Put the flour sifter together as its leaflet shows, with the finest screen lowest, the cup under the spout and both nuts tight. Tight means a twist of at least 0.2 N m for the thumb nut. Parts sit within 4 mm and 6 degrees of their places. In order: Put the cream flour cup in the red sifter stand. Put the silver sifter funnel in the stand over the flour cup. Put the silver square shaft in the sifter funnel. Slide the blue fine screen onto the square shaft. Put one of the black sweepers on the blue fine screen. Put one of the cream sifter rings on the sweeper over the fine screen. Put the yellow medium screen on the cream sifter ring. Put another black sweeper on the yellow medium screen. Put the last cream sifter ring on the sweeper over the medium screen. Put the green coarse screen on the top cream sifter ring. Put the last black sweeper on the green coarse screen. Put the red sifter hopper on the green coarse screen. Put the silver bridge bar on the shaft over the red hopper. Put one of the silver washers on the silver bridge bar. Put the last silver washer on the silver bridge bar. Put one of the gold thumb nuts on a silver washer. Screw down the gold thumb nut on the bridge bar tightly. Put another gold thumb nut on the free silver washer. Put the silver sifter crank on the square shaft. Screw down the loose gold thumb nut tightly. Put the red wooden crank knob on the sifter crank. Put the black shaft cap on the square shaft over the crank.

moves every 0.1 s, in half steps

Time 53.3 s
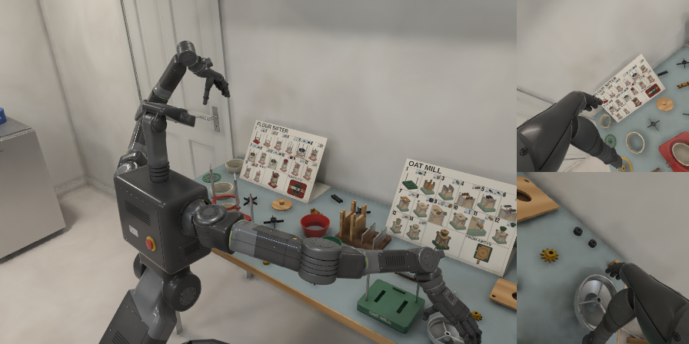C527 R618741457497600495574499432096t515478618i521615619m504615620r488616616l472613596e527670454 L450628658499600500429499430096t515512623i521394624m504394625r487393622l472396602e383637651

hold
hold
Rt500503502i500498502m500499502r500498502l500497502
Rt500505503i500495503m500497503r500495503l500495503
Ri500494504m500496503r500495503l500496503
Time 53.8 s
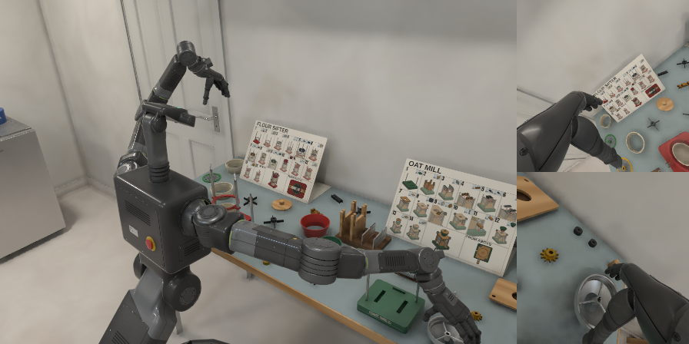C527 R618741457497600495574499432096t515481620i521612621m504613622r488613618l472609599e527670454 L450628658499600500429499430096t515512623i521394624m504394625r487393622l472396602e383637651

Rt500505503i500493504m500494503r500494503l500495504
Rt500505503i500493503m500494503r500495503l500495504
Rt500505502i500493503m500495502r500495502
Rt500502501i500494502m500495502r500495501l500496503
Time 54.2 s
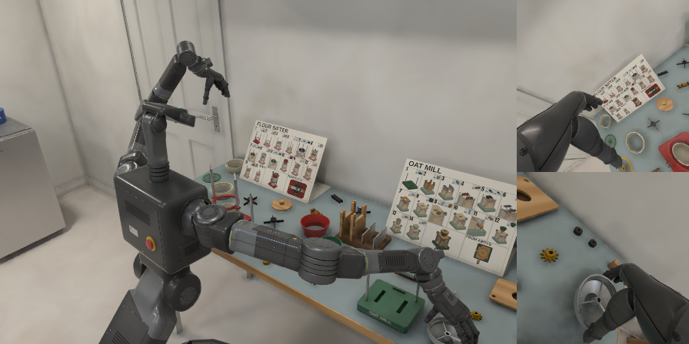C527 R618740457497600495574499432096t515485622i521605625m504607625r488607621l472604603e527670454 L450628658499600500429499430096t515512623i521394624m504394625r487393622l472396602e383637651

Ri500501500m500495501r500495500l500497502
Rm500495500r500495500
Rm500496500r500495500
Rt501504502i500499501m500501500l501498501
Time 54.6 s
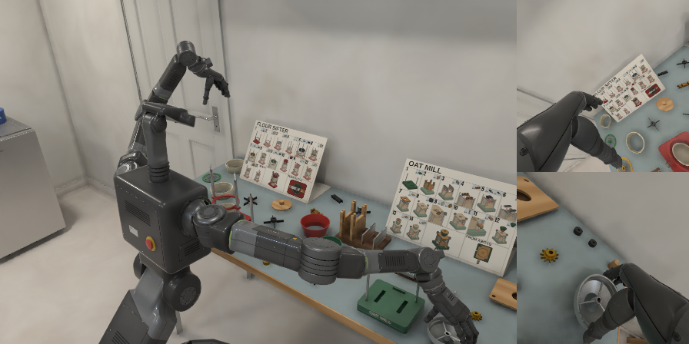C527 R618741457497600495574499432096t515484622i521605624m504603625r488600621l472601604e527670454 L450628658499600500429499430096t515512623i521394624m504394625r487393622l472396602e383637651

Rt500511503i500496501m500499500
Rt500517504i500492502m500497500
Rt500520505i500490503m500494501
Rt500518504m500493501 Lm500501500
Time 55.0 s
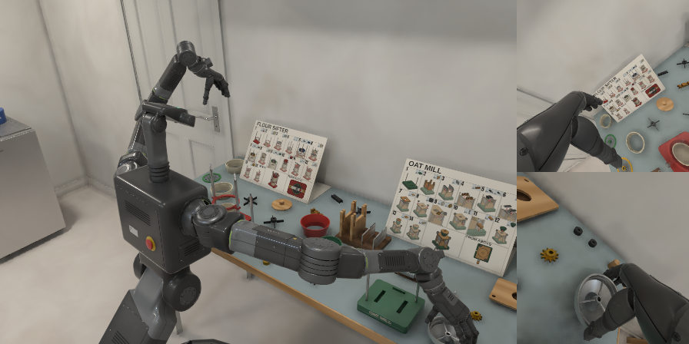C527 R618740457497600495574499432096t515488623i521605624m504604625r488599621l472600605e527670454 L450628658499600500429499430096t515512623i521394624m504394625r487393622l472396602e383637651

R498498500498500500500t500520504i500487503m500490500r500497500l500498501 Li498500500m500515500r500508501l500501501
Li496500500m500547485r500538496l502520507
Rm500491500 Li495500500m501555465r502563471l505552499
Lm502543453r502555450l507563472
